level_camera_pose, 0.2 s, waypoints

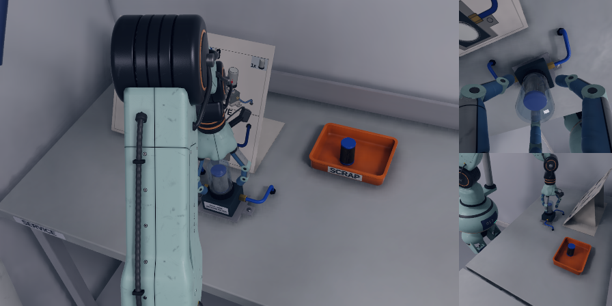R -102 822 759, 0 100 0, 22 0 -98, 76, tips 0 -47 146, 39 23 147, -39 23 147. Base. Camera 917, -7 70 71, 100 10 0
R475705440500600500522500402076t500500500i500500500m500500500 B500500500

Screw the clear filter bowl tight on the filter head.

R475705440500600500522500403077i502501500m499500500
